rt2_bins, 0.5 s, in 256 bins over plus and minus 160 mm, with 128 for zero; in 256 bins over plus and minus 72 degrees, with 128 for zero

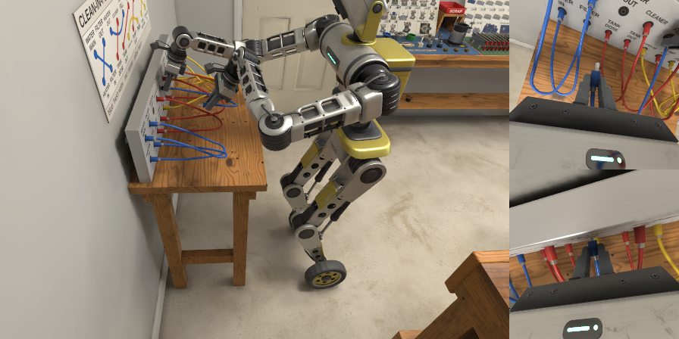R 659 -256 943, 39 -3 -92, -8 -100 0, 15. L 501 -43 987, 56 -12 -82, -1 -99 14, 15. Base. Camera 512 921 1590, -14 -71 -69, -99 15 4

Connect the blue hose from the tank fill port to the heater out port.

0 134 128 127 128 128 128 254 128 128 128 128 128 128 255 128 128 128
